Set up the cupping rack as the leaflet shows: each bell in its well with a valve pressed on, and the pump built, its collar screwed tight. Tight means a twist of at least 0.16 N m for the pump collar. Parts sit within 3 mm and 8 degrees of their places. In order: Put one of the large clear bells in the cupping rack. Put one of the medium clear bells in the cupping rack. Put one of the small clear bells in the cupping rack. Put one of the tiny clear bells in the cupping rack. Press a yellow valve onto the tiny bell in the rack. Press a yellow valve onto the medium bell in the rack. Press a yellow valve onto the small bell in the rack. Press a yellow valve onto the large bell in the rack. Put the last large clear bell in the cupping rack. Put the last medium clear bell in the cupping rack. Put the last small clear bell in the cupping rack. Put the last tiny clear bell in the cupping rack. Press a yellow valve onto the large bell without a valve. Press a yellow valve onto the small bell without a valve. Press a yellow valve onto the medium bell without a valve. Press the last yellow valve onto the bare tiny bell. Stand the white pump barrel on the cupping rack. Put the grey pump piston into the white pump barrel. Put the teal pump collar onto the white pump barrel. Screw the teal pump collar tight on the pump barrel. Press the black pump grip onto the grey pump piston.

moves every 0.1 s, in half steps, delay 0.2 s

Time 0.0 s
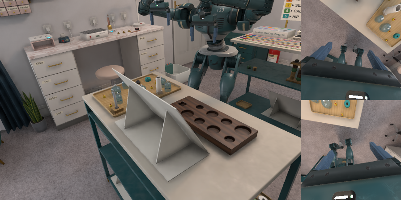C530 R515559591501600499418501557110e488537653 L567571521499600502417498556110e639535524

hold
B500501498
B502502491
B504504482
B506507474
B507509466
B509511457
B510513450
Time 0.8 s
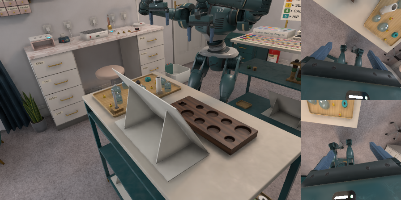C530 R513559594501600499421501562110e491537659 L561571521499600502421498561110e631535519

B512515443
B514516438
B515517432
B516518428
B516518425
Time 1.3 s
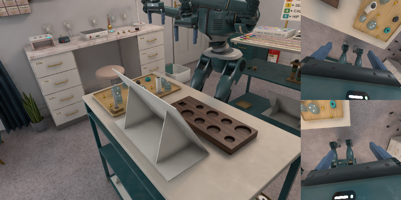C530 R508559609500600499438501579110e501537676 L537571527500600503438498578110e607535509

B517519421
B518520420
B518520419
B518520420
B517520421
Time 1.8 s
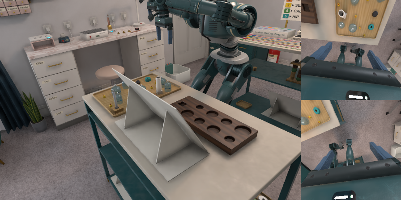C530 R507559626500600499462501592110e520537695 L513571540500600503461498592110e571535503

B517519422
B516518425
B515518429
B514517435
B513515441
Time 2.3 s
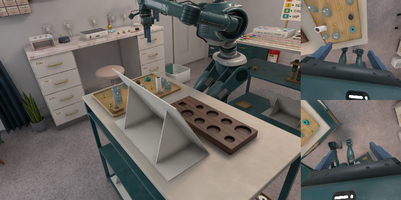C530 R511559647500600499493501600110e543537707 L489571563501600502493498600110e537535509

B512513447
B510512453
B508510460
B506508469
B505506478
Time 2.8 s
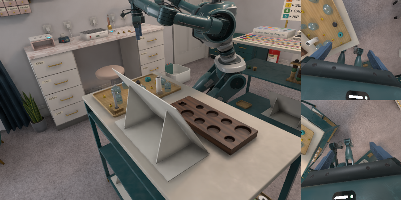C530 R516559658500600499511501599110e560537711 L480571579502600502511498599110e515535518

B503504486
hold
hold
hold
hold
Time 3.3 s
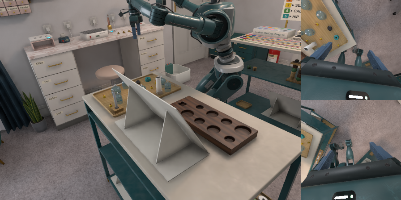C530 R519559661500600499517501599110e564537711 L477571584502600502517498599110e510535520

L514516479500500500468
L527534456
L538546438
L545552431
L547554430499498499500
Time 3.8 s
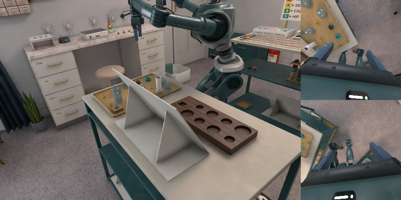C530 R519559661500600499517501599110e564537711 L481576578501600502517498599092e512539510

L546554428
L544556430
L544560430
L546558428501498499500
L546552428
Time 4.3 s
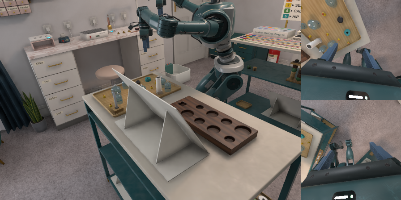C530 R519559661500600499517501599110e564537711 L494591558501600502516498599078e521548488

L544550430
L540554434
L537560436
L535562441499498499500
L526560460e541512476
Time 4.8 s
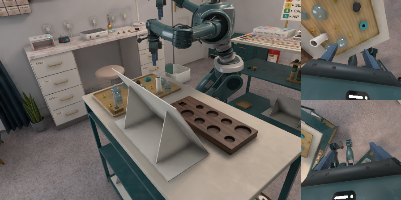C530 R519559661500600499517501599110e564537711 L506606539502600503515497599078e538556471

L512554484
L503532497
hold
hold
hold
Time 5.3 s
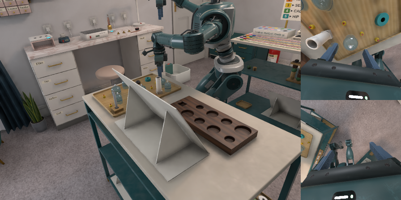C530 R519559661500600499517501599110e564537711 L510619532502600502514498599078e544558467

L502518496
L503538494
L502546496
L500542497
L501538499
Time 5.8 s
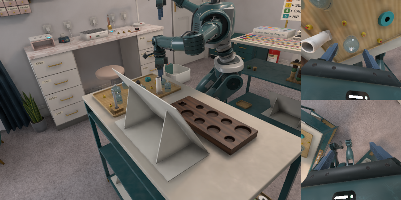C530 R519559661500600499517501599110e564537711 L510625532502600502514498599078e544560467

L500532500
L501518501
L501506501
hold
L500500500
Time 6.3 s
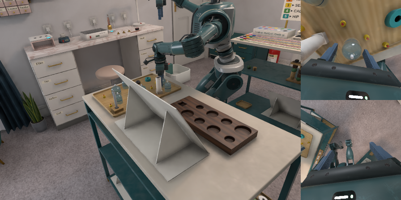C530 R519559661500600499517501599110e564537711 L511632532502600502514498599078e543562467

L500500500500500500468
hold
hold
hold
hold
hold
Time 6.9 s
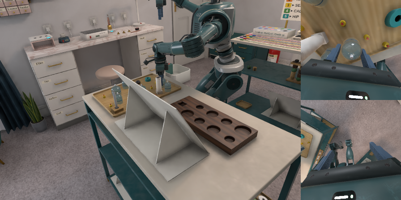C530 R519559661500600499517501599110e564537711 L511632532502600502514498599057e543562467

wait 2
L501468499
L503436500
L503412500
L501402499
L502400482
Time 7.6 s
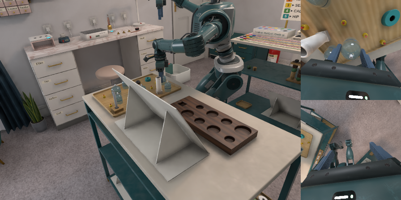C530 R519559661500600499517501599110e564537711 L511623532502600502514498599057e545559466

L506410465
L512432448500492500500
L518456434500480500500
L522484423500472500500
L525504415499466499500
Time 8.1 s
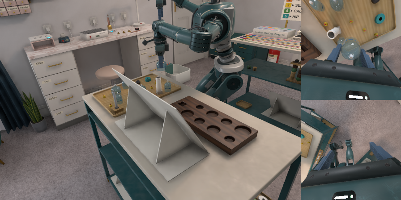C530 R519559661500600499517501599110e564537711 L513600523502600503510497599057e556556461

L528512409499464499500
L529514408497464500500e595518488
L531516409499464501500e591520495
L528518412500464500500e584518499
L525516412500464500500e572514504
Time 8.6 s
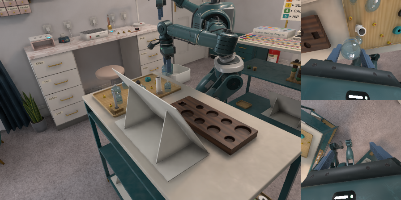C530 R519559661500600499517501599110e564537711 L521602497501600503474498597057e582561456

L524514413499464499500e558512507
L521514413499466499500
L521516413499466501500
L522518409499464501500
L524518405500464500500e536510510
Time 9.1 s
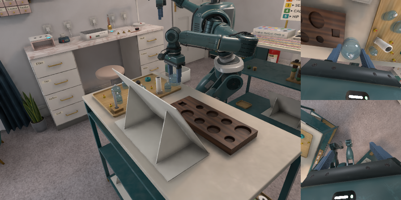C530 R519559661500600499517501599110e564537711 L527606476500600503447497585057e599563458

L523518400499466499500
L523520400497470500500
L522528415497476500500
L518536437499482501500e511504503
L513544464500490500500e504508502
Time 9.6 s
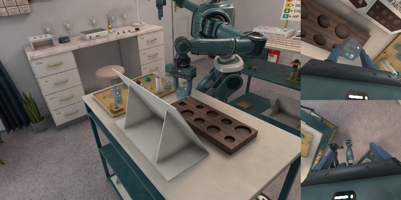C530 R519559661500600499517501599110e564537712 L533611450499600503423498564057e606564460

L505542485e504508502
L502526496
hold
hold
hold
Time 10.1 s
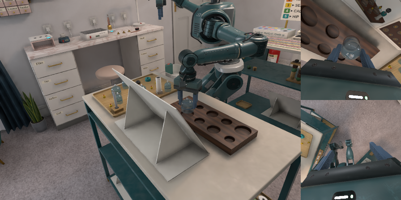C530 R519559661500600499517501599110e564537711 L535620444499600503419498559057e606565460

L499504501
L497510503
L499514501
L500518500
L500520500
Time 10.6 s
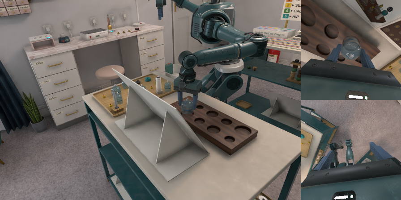C530 R519559661500600499517501599110e564537711 L535622444499600503419498559057e606565460

L499520499
L499520499
L499520499
L499512499499500501500
L499504499
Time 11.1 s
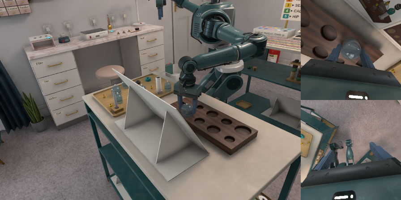C530 R519559661500600499517501599110e564537711 L535628444500600503419498559057e605565460

hold
hold
L499500499500500500514
L499500499500500500513
hold
hold
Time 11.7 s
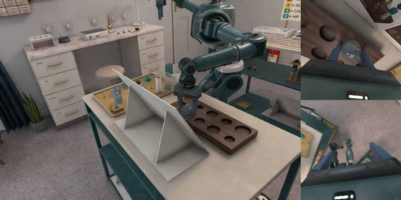C530 R519559661500600499517501599110e564537711 L534628444499600503419498559067e605565460

L499498501
L499496501
L499480501
L499452501e504502502
L490428509e500502500
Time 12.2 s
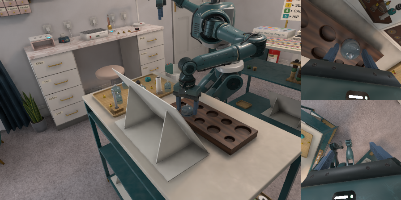C530 R519559661500600499517501599110e564537711 L534627444499600503419498559070e605565460

L478414523e485496495
L466420540500502500500e466492490
L452436557500508500500e457492488
L442462573499514499500e445492488
L439486581500520500500
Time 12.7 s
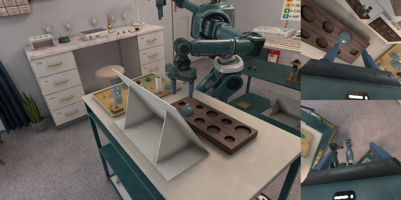C530 R519559661500600499517501599110e564537711 L525605454499600502422498562070e600564458

L437504585501524499500
L436512584501524499500
L437516579500522500500
L441520578501520501500
L440520580501520501500
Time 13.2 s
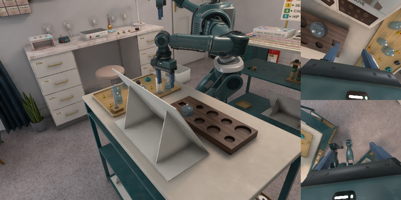C530 R519559661500600499517501599110e564537711 L510607474500600502435499576070e581560456

L439518578500520500500
L436516578500520500500
L433518578501520501500
L434516579501518501500
Re500500500 L439512578500516500500e416490536
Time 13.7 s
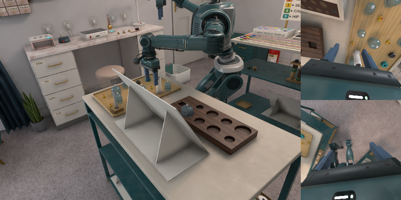C530 R519559661500600499517501599110e564537711 L491612498501600503452498588070e558558461

L449516569500512500500
L464528547500508503500
L479530525
L491516508501502501500
hold
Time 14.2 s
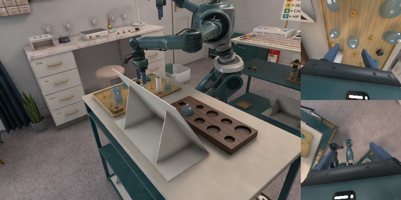C530 R519559661500600499517501599110e564537711 L481618511501600502459498591070e541557468

L501498499500500500500
hold
hold
L500500500
L500504500
L501522504
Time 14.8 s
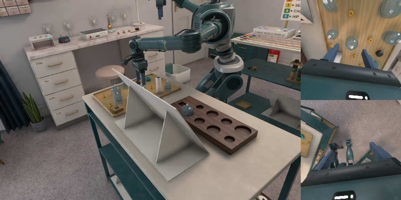C530 R519559661500600499517501599110e564537711 L481618511500600503460498591070e541557469

L503540506
L501548504
L499546501
L500542500
L500534500
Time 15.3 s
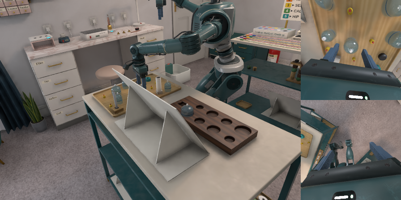C530 R519559661500600499517501599110e564537711 L481629512501600502460498591070e540560469

L500518500
L500506500
hold
hold
L500500500500500500468
hold
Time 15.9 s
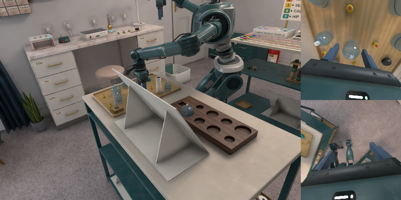C530 R519559661500600499517501599110e564537711 L481633512501600502460498591070e539561470

hold
hold
hold
hold
hold
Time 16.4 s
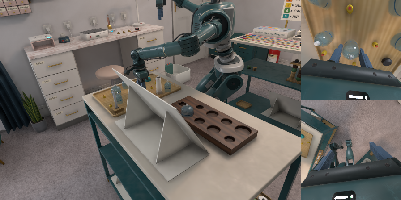C530 R519559661500600499517501599110e564537711 L481633512501600502460498591049e539561470

hold
L501468499
L504434496
L515412484
L527408467
L538418449500496500500
L547436435500492500500
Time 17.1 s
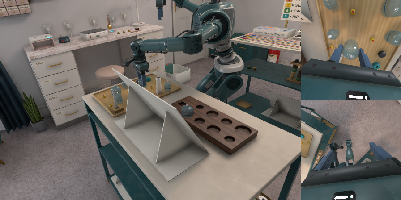C530 R519559661500600499517501599110e564537711 L484615508500600503459498591049e545558466

L555458427500480497500
L560476423500470497500
L561490419500470500500
L562496416500472500500
L562498413499472499500e583514489
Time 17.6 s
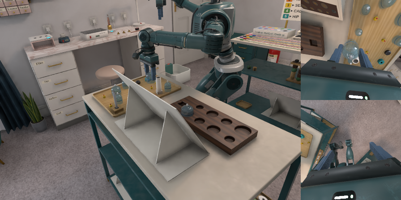C530 R519559661500600499517501599110e564537711 L499605489499600503442497582049e567558458

L562500413499472499500e579518495
L563500412500470500500e578520499
L566500412500470500500e573518503
L567502414499470499500
L567502414499470499500
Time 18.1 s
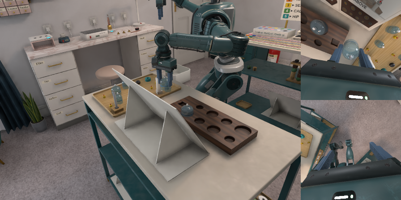C530 R519559661500600499517501599110e564537711 L516604465499600503422497563049e589563457

L563502415500470500500
L560500415500472500500
L560500415499472499500
L563498415499472499500
L562498413499474501500
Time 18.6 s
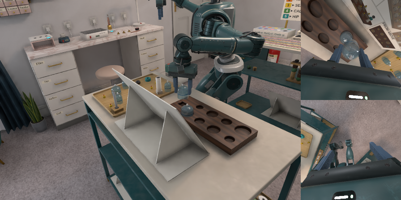C530 R519559661500600499517501599110e564537711 L533605442499600503408498539049e604564459

L562500411499476501500
L557506415499476499500
L553516422499476499500
L544542435499484499500
L536564451
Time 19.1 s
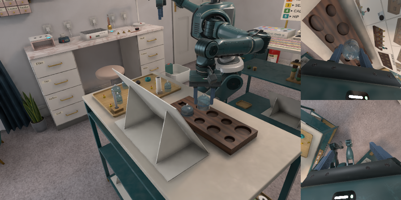C530 R519559661500600499517501599110e564537711 L550607417498600502401498514049e608562461

L520566474e503516503
L507554493499500501500e501520501
L501532501
hold
hold
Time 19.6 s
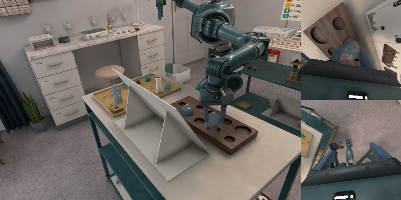C530 R519559661500600499517501599110e564537712 L554621412498600502401498513049e609565461

hold
L501506501
L503512500
L503516500
L503518500
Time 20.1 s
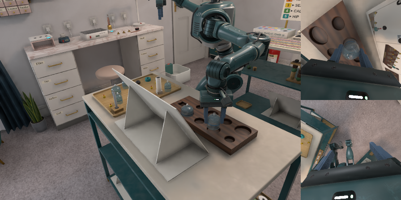C530 R519559661500600499517501599110e564537712 L554622412498600502401498513049e609566461

L501520501
L501520501
L501520501
L500520500
L500514500
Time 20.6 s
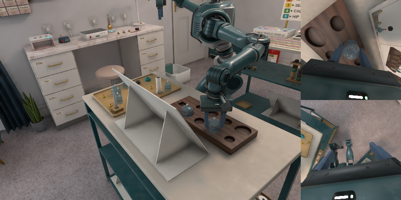C530 R519559661500600499517501599110e564537712 L555627412498600502401498513049e609567461

hold
hold
L500502500500500500514
L500504500
hold
hold
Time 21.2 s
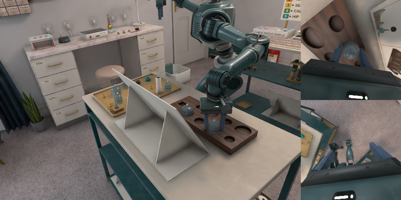C530 R519559661500600499517501599110e564537712 L555629412498600502401498513053e609567461

L500498500
L500496500
L499478501
L496450501e501492499
L490426507e501486499
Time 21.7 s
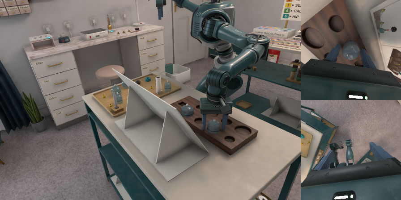C530 R519559661500600499517501599110e564537712 L555629412498600502401498513063e609566461

L481412515e497480497
L466414525e486482494
L447428540e475486490
L430448551500506500500e469490490
L423466558501514499500e459496488
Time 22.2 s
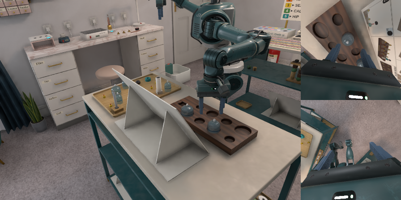C530 R519559661500600499517501599110e564537711 L549608417498600501401498513063e607562460

L418480559501518499500
L417490560500518500500
L420496560500514500500
L421496562501514501500
L420496560501516501500
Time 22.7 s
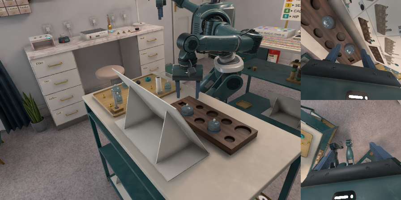C530 R519559661500600499517501599110e564537711 L527601433499600501404498526063e594560457

L415498562500516500500
L415500562500514500500
L415502562500516500500
L418502562501516501500
L419502566501516501500
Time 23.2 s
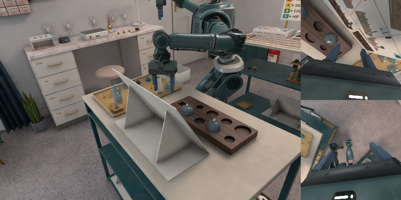C530 R519559661500600499517501599110e564537711 L505600449499600502408498540063e575558457

L419500566500516500500
L415496564500516500500
Re500500500 L414496563500514500500e417490530
L417496563499514501500
L418496562499514501500
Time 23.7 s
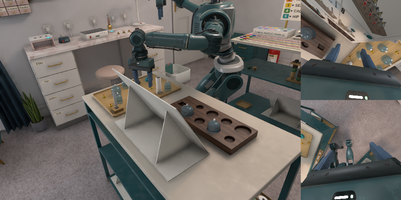C530 R519559661500600499517501599110e564537711 L482600467500600503415498553063e553557462

L419500563501514501500
L418508562501514501500
L418522559499514501500
L428542552499510501500
L445564540
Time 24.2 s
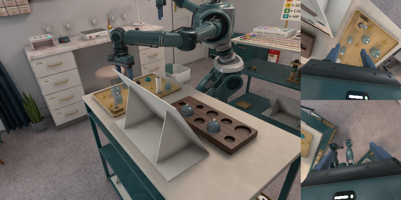C530 R519559661500600499517501599110e564537711 L458602486500600503424498565063e530556477

L464574525
L481572512
L493552504
L500524500
L501504499
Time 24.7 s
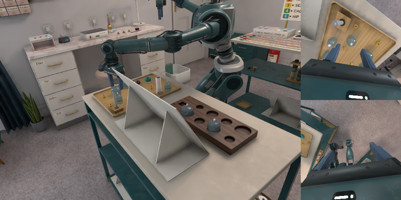C530 R519559661500600499517501599110e564537711 L449618492500600502425498566063e522562486

hold
hold
L497518497
L496536496
L500544497
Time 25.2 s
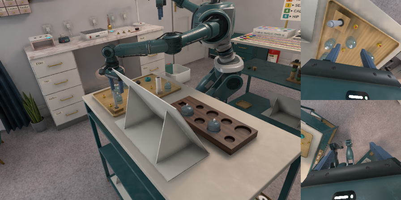C530 R519559661500600499517501599110e564537711 L449620492499600502425498566063e522563486

L501542499
L501538501
L500532503
L500520503
L500506500
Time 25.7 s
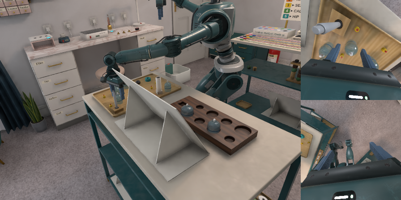C530 R519559661500600499517501599110e564537711 L449631492499600502425498566063e522567487

hold
hold
L500500500500500500467
hold
hold
